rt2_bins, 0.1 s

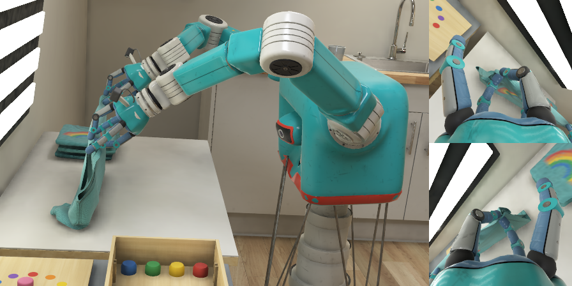R 619 -141 972, 80 -1 -60, -60 0 -80, 0, tips 0 -8 121, 75 0 121, 0 5 119, -75 0 122. L 615 266 965, 79 1 -62, 62 0 79, 0, tips 0 7 121, 75 0 122, 0 -4 119, -75 0 122. Base. Camera 486 1548 1343, -10 -96 -28, -99 8 8

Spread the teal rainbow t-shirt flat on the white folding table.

0 124 128 124 129 129 128 255 128 128 128 128 128 128 128 128 128 128 128 128 124 128 124 128 129 128 255 128 128 128 128 128 128 128 128 128 128 128 128 128 128 128
